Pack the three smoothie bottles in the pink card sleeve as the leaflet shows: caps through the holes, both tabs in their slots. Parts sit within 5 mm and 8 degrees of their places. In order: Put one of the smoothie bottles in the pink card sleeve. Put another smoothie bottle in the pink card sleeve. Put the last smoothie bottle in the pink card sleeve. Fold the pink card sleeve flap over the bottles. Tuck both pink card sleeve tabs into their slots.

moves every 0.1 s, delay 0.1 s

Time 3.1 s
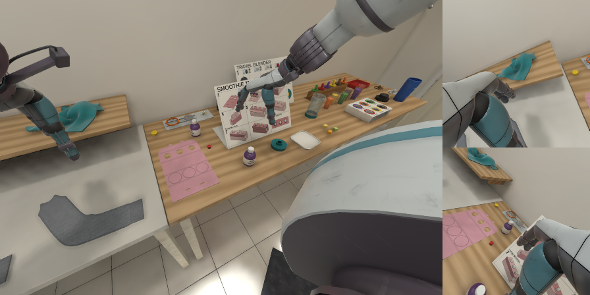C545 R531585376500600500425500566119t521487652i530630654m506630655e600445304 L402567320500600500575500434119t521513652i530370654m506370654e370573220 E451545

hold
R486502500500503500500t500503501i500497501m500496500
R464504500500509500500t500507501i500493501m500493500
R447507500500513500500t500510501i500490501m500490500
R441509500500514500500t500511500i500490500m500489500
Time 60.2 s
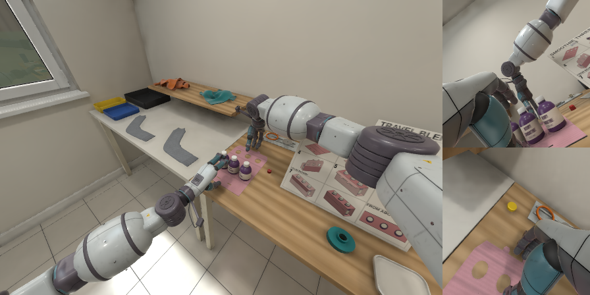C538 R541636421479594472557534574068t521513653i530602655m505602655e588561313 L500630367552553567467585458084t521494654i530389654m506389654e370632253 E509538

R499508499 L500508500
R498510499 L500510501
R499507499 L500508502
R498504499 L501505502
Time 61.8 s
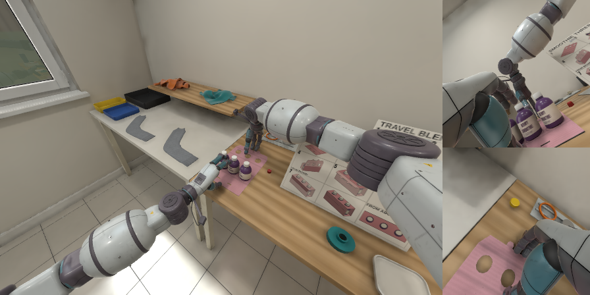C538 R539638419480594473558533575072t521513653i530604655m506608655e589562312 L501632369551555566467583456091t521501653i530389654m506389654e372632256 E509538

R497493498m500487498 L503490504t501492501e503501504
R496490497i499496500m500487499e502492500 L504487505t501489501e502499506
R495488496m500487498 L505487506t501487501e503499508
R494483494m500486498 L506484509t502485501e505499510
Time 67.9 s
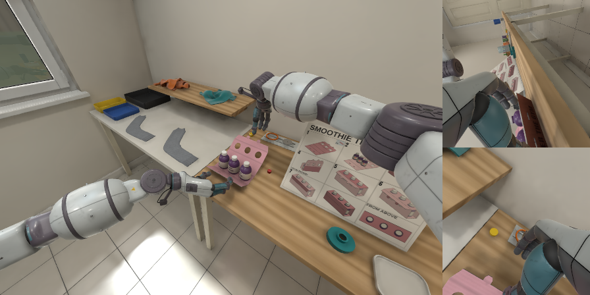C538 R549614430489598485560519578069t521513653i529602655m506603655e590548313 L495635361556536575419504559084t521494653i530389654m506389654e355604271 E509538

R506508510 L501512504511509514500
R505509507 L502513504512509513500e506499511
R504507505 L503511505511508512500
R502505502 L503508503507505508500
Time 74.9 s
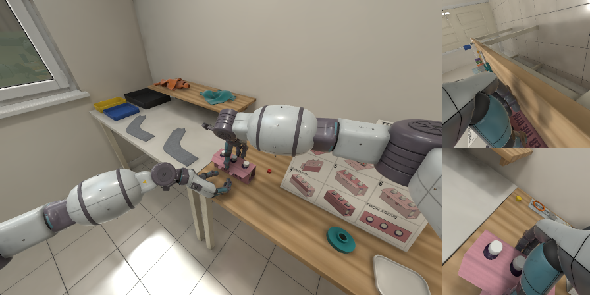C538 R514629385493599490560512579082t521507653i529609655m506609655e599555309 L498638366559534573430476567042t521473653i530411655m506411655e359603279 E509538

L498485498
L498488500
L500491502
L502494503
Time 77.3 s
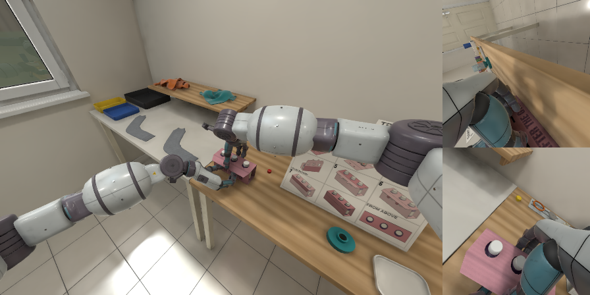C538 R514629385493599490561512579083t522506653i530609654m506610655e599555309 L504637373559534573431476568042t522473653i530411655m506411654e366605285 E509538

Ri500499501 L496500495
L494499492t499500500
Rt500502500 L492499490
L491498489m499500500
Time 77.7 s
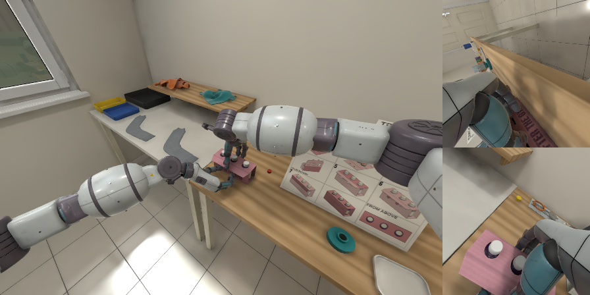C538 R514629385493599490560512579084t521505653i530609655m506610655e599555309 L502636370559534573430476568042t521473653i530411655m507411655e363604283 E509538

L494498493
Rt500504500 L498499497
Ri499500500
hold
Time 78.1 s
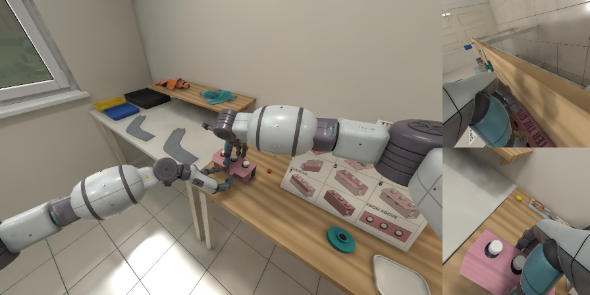C538 R514629385493599490560512579083t522506653i530609655m506610655e599555309 L500636368559534573430476568042t521473653i530411655m505411655e361603281 E509538

hold
Rt500504501
L499499500
Ri501500500 L498497498
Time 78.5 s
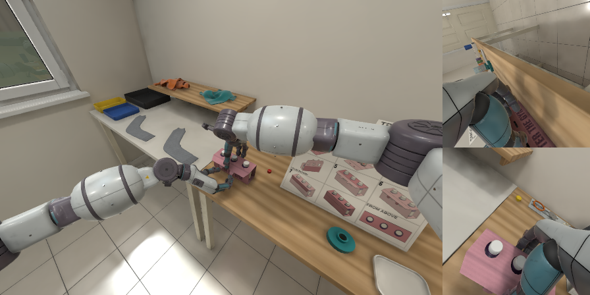C538 R514629385493599490560512579082t522507653i529610655m506610655e599555309 L500636368559534573431476568042t521473653i530411655m505411655e361603281 E509538

L497494498
Rt500502500 L498493499
Rt500504500i500497500m500498500 L500493500
Rt500508500i500495500m500497500 L503495502
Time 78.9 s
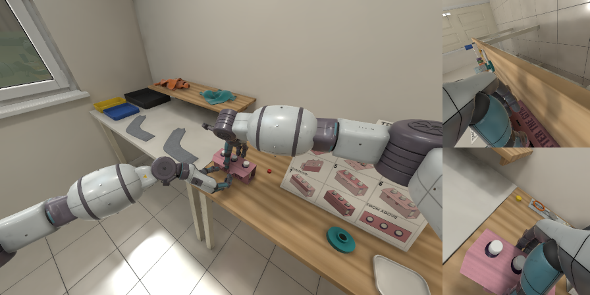C538 R514629385493599490560512579082t522507653i530610655m506610655e599555309 L499633368559534573430476568042t521473653i530411655m505411655e360602281 E509538

Rt500510500i500494500m500496499 L504497503
Rt500508500i500495500m500497499 L504500504
Rt500506500i500496500m500497500 L503503504
Rt500504500i500498500m500498500 L502506503
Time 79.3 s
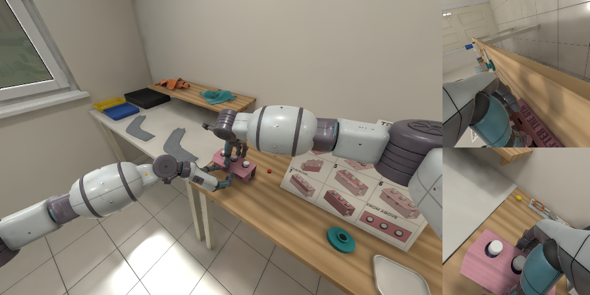C538 R514629385493599490560512579079t522508653i530608655m506608654e599555309 L501633369560534573431476568042t521473653i530411655m505411655e362602282 E509538

Rt500503500m500499500 L501507502m501500500
Rt500502500i500499500 L501508501
Rt500502500 L502507502
Rt500501500 L503507504
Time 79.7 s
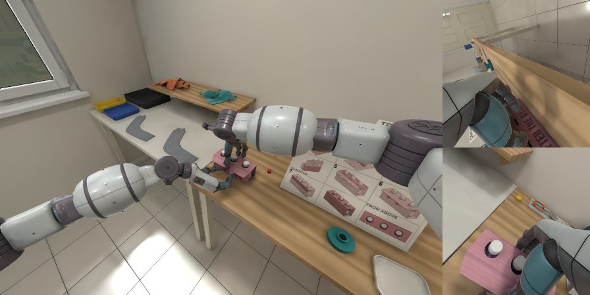C538 R514629385493599490561512579081t522507653i530608655m506608654e599555309 L501636370559534573431476568042t521473653i530411655m506411655e363604282 E509538

Ri499500500 L505506505m499500500
L505505506
Rt500501500 L505503507
L506500507
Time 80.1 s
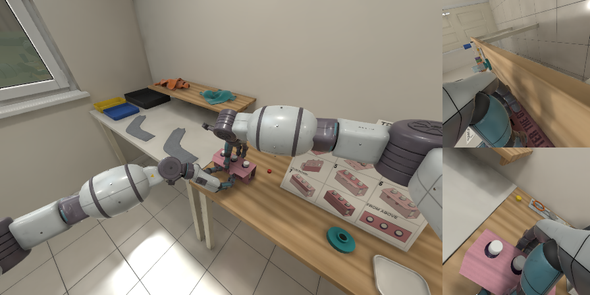C538 R514629385493599490560512579081t522507653i529609655m506608654e599555309 L503638372560534573431476568042t521473653i530411655m505411655e365606284 E509538

L506499507
L505498506
L502498505
hold
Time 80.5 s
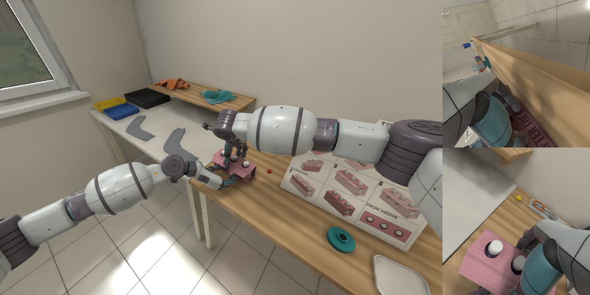C538 R514629385493599490560512579081t522506653i529609655m506608654e599555309 L505637374559534573431476568041t522473653i530411655m505411655e367606286 E509538

Ri501500500 L499500499e498496501
L496501495
L494502492
L492502490
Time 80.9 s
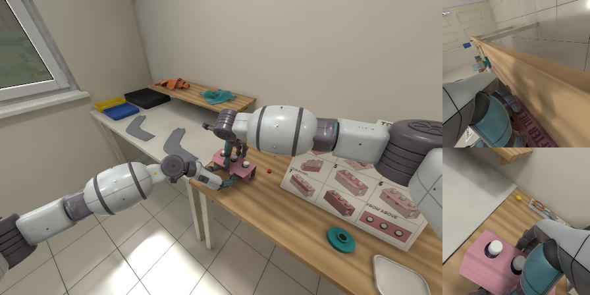C538 R514629385493599490560512579082t522506653i530609655m506608654e599555309 L504638373559534573430476568041t522473653i530411655m505411655e365605285 E509538

L493500491
L494499492
L495498493
L495497494
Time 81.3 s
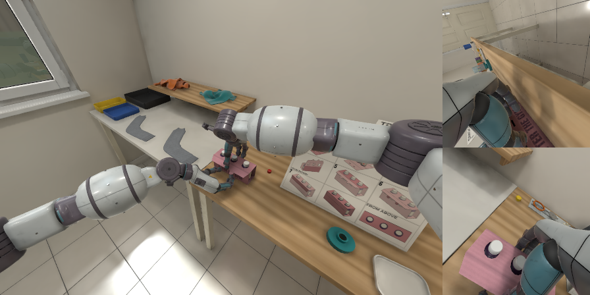C538 R514629385493599490560512579082t522506653i530609655m506608654e599555309 L501637370559534573430476568041t521473653i530411655m505411655e362604282 E509538

L497497496
hold
L500500500
hold
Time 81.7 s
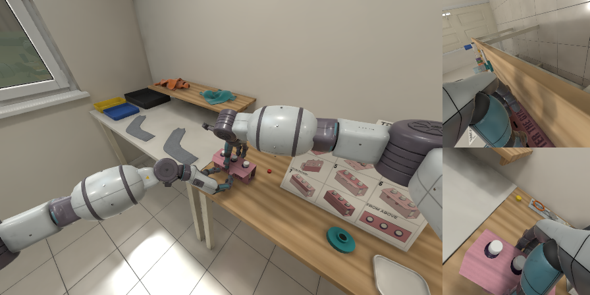C538 R514629385493599490560512579082t522506653i530609655m506608654e599555309 L500636368559534573430476568041t521473653i530411655m505411655e361603281 E509538

hold
L497499496
L495499493
L495497493500501500500
L497495496
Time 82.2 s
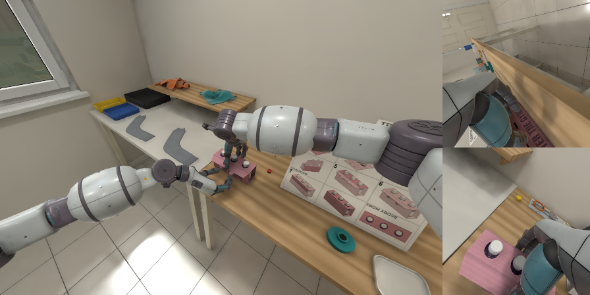C538 R514629385493599490560512579082t522506653i530609655m506608654e599555309 L499636366560534573431476568041t521473653i530411655m505411655e359602280 E509538

L499491499
L500488500
L502488503
L504492506
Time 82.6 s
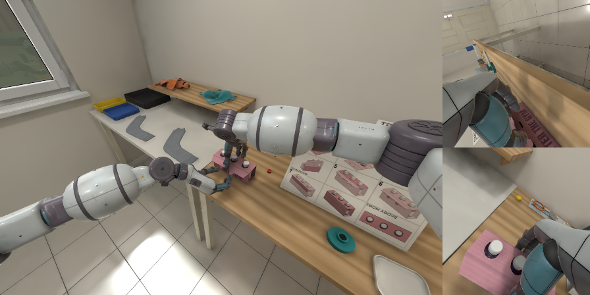C538 R514629385493599490560512579082t522506653i530609655m506608654e599555309 L499632366560534572431476568041t521473653i530411655m505411655e359600280 E509538

L506497508
L506501507
L504504505
L503506503
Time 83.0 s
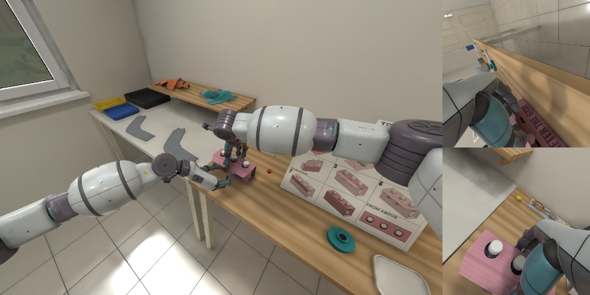C538 R514629385493599490560512579082t522506653i530609655m506608654e599555309 L501631369560534572431476569041t521473653i530411655m505411655e361601283 E509538

L501508502
L501508501
L501508502
L502507503m501500500
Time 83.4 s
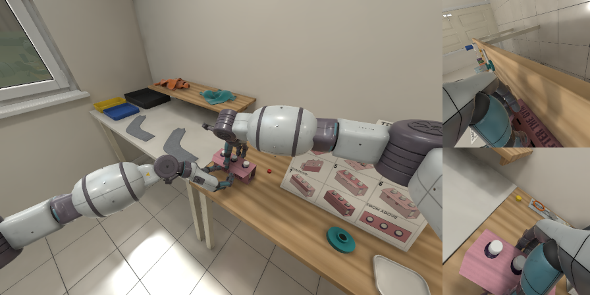C538 R514629385493599490560512579082t522506653i530609655m506608654e599555309 L501634369560534572431476568041t521473653i530411655m505411655e362603283 E509538

L502507503
L503506504
L504505505t501500500
L505503507
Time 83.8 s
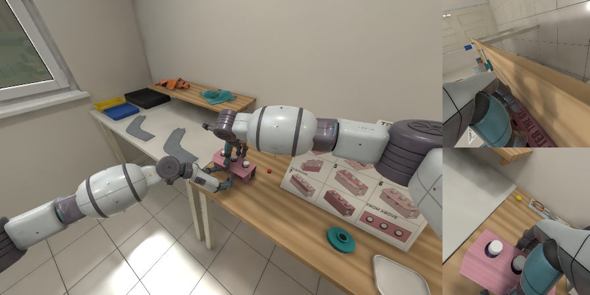C538 R514629385493599490560512579081t522507653i530609655m506608654e599555309 L502637371560534572431476569041t521473653i530411655m506411655e364605283 E509538

L505502507m499500500
L505500508
L504499506
L503499505
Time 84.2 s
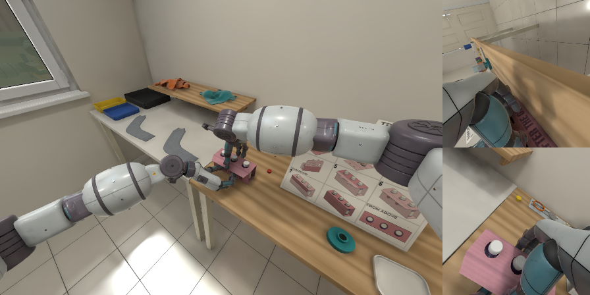C538 R514629385493599490560512579081t522507653i530609655m506608654e599555309 L504637374560534572431476569041t522473653i530411655m505411654e366606285 E509538

hold
L500501501t499501500
L499505498
L497509496t498501500
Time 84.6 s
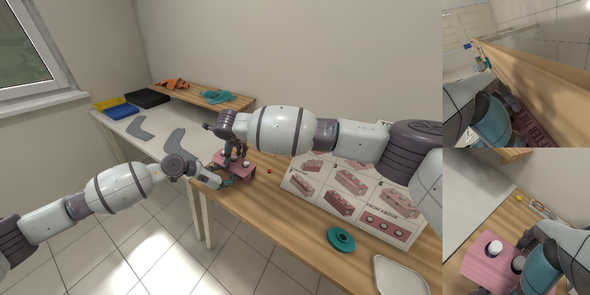C538 R514629385493599490560512579082t522507653i530609655m506608654e599555309 L504638374560534572431476568041t522473653i530411655m505411654e367606285 E509538

L495508494t499500500
L494504493
L494500491
L493499490
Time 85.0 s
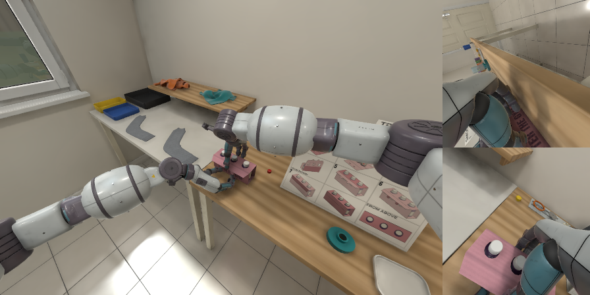C538 R514629385493599490560512579082t522506653i530609655m506608654e599555309 L502640371560534572431476568042t521473653i530411655m505411654e364606283 E509538

L493496491
L493496492
L496497495
hold
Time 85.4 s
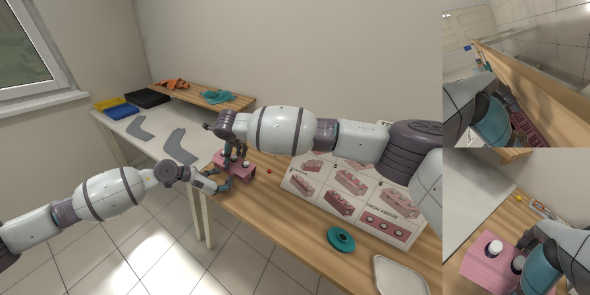C538 R514629385493599490560512579082t522506653i530609655m506608654e599555309 L500638368560534572431476568041t521473653i530411655m505411654e361604280 E509538

hold
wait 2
R501502501500501500500t500503500i500498500 L500497500
R501502502t500509500i500495500m500497500 L499494499
R501502502499501501500t500515500i499491500m500495500 L499492500
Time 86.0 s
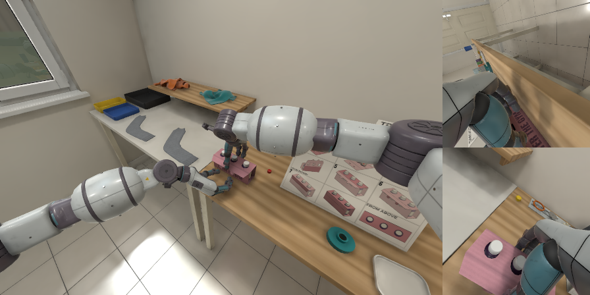C538 R514629385493599490561512578081t521506653i530608654m506608654e599555309 L500637368560534572431476568041t521473653i530411655m505411654e361604280 E509538

R501502502t501519500i499490500m500494500 L500493500
R501503502t501515500 L500494501
R501503502499500500500t501510500i500493500m500495500 L500495501
Rt501507500 L501496502
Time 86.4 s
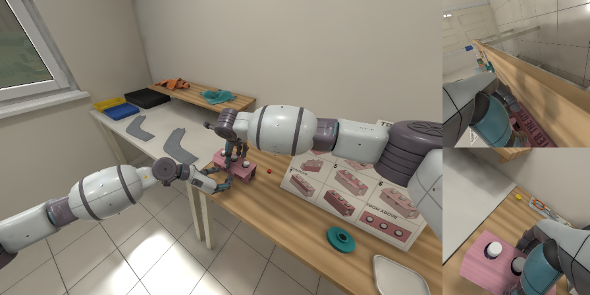C538 R514629386492599489561514578072t521512653i530605655m506605654e599555309 L499635368560534572431476568041t521473653i530411655m505411654e360602281 E509538

R500503501 L502496502
R500503501500500501500t501508500i500495500 L503496503
L503497504
R500503500 L503498504
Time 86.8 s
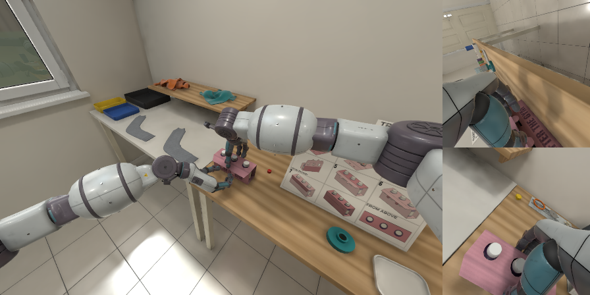C538 R515629387491599488561515577072t521512653i530604655m506604654e599556309 L500633369560534572431476568041t521473653i530411655m505411654e361602282 E509538

L502499504
hold
hold
hold
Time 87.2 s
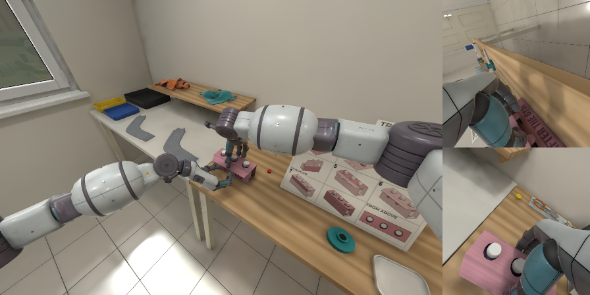C538 R515629387491599488561515578072t521512653i530604655m506604654e599556309 L501632370560534572431476568041t521473653i530411655m505411654e362603283 E509538

R499503499 L504499505
R499503499499499500500 L507499509500499500500
R499503499 L509499510
L507500508
R499503499500500500500 L504501505
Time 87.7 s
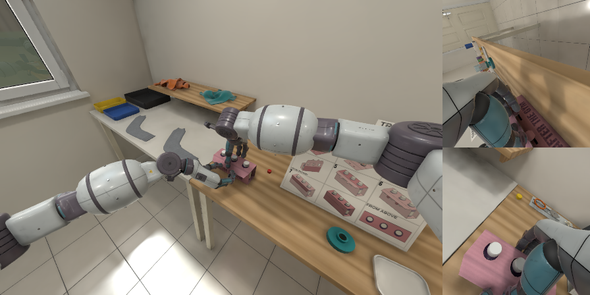C538 R514629386491599488561515578071t521512654i530604655m506604654e599556309 L504632372560534573431476568041t521473653i530411655m505411654e365603285 E509538

Rt500509499i500495500 L502502503
R499503498501500500500t500507499 L501503502t501500500m501499500
R499503498501500499500t500505500i500496500 L501504502
R499504499501500499500t499502500i500497500m500499500 L501505502
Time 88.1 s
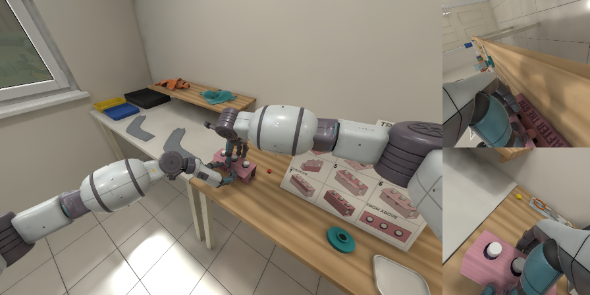C538 R514630386491599489561514578069t521515653i530604655m506604654e599556309 L504632373559534573430476568041t521473653i530411655m506411654e366604286 E509538

R498504499501500499500t499500500i500499500 L502505502
R498504499502500498500t499499500 L502504502
R498504499503500497500t500498500i500500501 L501503502
R498503499503500497500t500498500m499500500e498497501 L501503502
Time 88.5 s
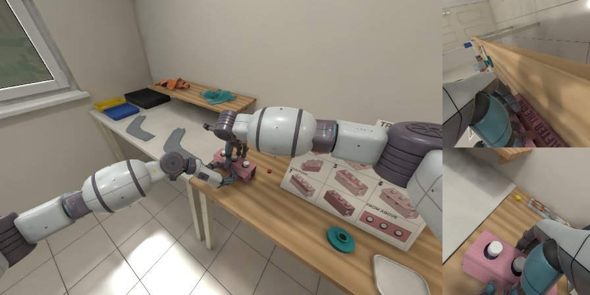C538 R514630386494599492562510578070t521514653i530604655m506604654e598556309 L505634374559534573430476568042t520473653i530411655m506410654e366605286 E509538

R498502498504499497500i500499500m500499500 L501503502t503500501m499500500
R498502498504499497500t501504500i500496499m500498500
R498503498503500498500t501508499i500494499m500496499 L501502502
R498501499502500499500t501508500i500494500 Lt504500500
